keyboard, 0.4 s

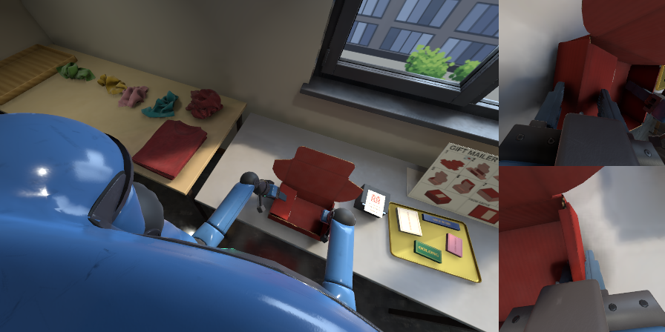R 360 878 258, 13 96 25, 91 -1 -42, 13. L 138 827 352, 61 79 4, 75 -56 -35, 53. Base. Camera 1662, 0 84 54, 100 0 0

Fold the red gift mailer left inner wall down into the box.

R> x13 L> f12 s1 i5 q1 j8 x9
